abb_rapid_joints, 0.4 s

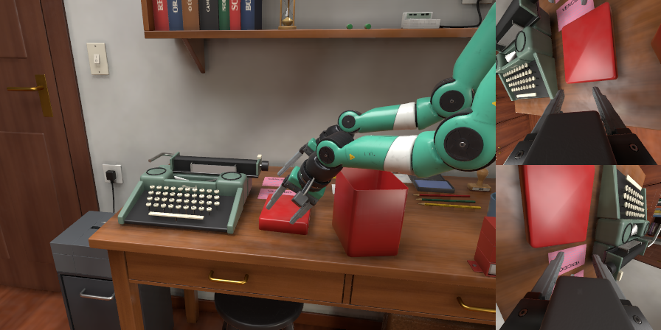R joints 3 15 63 14 -39 -112, 492 -186 74, 65 12 -75, 74 14 66, 56. L joints -21 16 64 4 -45 -65, 449 10 74, 53 -26 -81, -85 -17 -50, 56. Torso joints 386. Base. Camera 205 765 497, 38 -85 -36, -92 -40 -1
T_ROB_R: MoveAbsJ [2.8,15.2,62.9,14.3,-38.7,-111.7], vmax, fine, tool0;
T_ROB_R: g_MoveTo 56.4;
T_ROB_L: MoveAbsJ [-21.4,16.4,64.3,4.4,-44.7,-65.4], vmax, fine, tool0;
T_ROB_L: g_MoveTo 56.2;
Set_torso [386.1];
Set_base [0.0,0.0,0.0];

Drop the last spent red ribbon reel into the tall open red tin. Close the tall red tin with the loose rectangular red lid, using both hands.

T_ROB_R: MoveAbsJ [2.5,19.9,47.8,17.0,-30.5,-115.2], vmax, fine, tool0;
T_ROB_R: g_MoveTo 0.0;
T_ROB_L: MoveAbsJ [-22.0,20.0,49.8,5.7,-34.3,-66.7], vmax, fine, tool0;
T_ROB_L: g_MoveTo 0.4;
Set_base [0.2,0.1,0.0];
